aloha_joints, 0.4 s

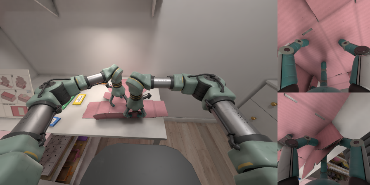R joints 88 10 -91 100 -124 103 53, 437 45 46, -1 7 -100, -100 -7 0, 32, tips 0 -24 133, 20 12 132, -21 12 133. L joints 82 29 -85 83 -132 110 23, 560 157 17, -1 0 -100, 100 7 -1, 90, tips 0 53 147, 45 -27 146, -47 -27 147. Torso joints 256. Base. Camera 107 5 519, 75 3 -66, 5 -100 0
[1.433, 0.497, -1.484, 1.449, -2.310, 1.922, 0.398, 0.63, 0.000, 0.053, 0.147, 0.045, -0.027, 0.146, -0.047, -0.027, 0.147, 1.539, 0.172, -1.587, 1.739, -2.161, 1.795, 0.933, 0.22, 0.000, -0.024, 0.133, 0.020, 0.012, 0.132, -0.021, 0.012, 0.133, 0.256, 0.000, 0.000, 0.000]

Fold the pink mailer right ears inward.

[1.411, 0.497, -1.483, 1.452, -2.321, 1.902, 0.414, 0.63, 0.000, 0.053, 0.147, 0.039, -0.025, 0.147, -0.053, -0.029, 0.147, 1.587, 0.289, -1.566, 1.838, -2.120, 1.822, 0.902, 0.37, 0.000, -0.036, 0.134, 0.028, 0.016, 0.133, -0.031, 0.017, 0.134, 0.255, 0.000, 0.000, -0.001]
